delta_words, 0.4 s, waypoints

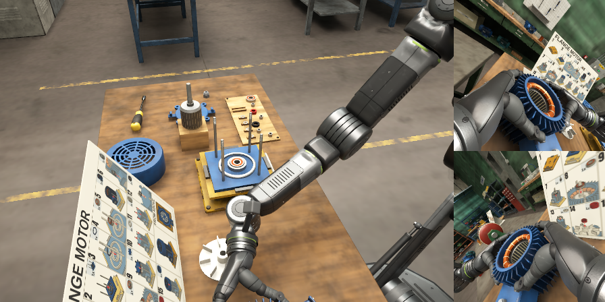R 42 606 250, 52 27 -81, -84 1 -54, 96, tips 12 -24 117, 20 121 116, 3 120 118, -13 117 117, -28 109 99. L 77 607 196, -52 27 81, 84 0 54, 96, tips 13 27 115, 20 -122 114, 3 -122 117, -13 -119 115, -28 -108 100. Base. Camera 702, -1 64 77, 100 1 0

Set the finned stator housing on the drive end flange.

R right 12 down 1 near 16 tipnear 1t503503501i501493504m501494501r501497500l500500499 L left 10 up 1 away 18 tipaway 0t502491504i501513507m501509503r501504502l500499500 B500500500
